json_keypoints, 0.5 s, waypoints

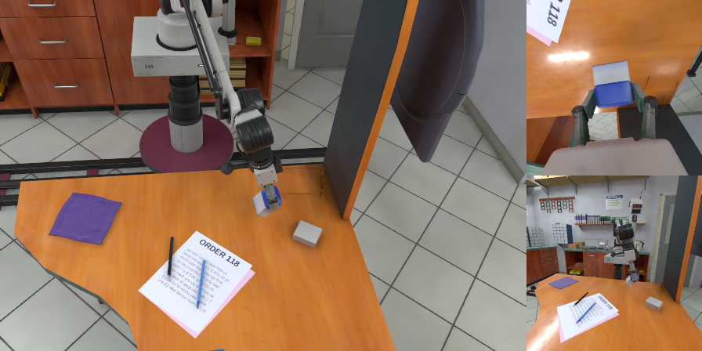R 920 229 894, -1 25 -97, -100 -7 -1, 64. Base. Camera 1715 14 1862, -66 15 -73, 15 99 7
{"arm": {"points": [921.7, 198.9, 1010.1, 962.4, 231.7, 894.2, 878.5, 225.5, 893.6]}, "base": [0.0, 0.0, 0.000]}

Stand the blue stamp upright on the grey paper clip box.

{"arm": {"points": [926.4, 229.5, 981.8, 987.1, 290.9, 891.6, 921.7, 315.1, 890.9]}, "base": [0.0, -0.2, 0.000]}
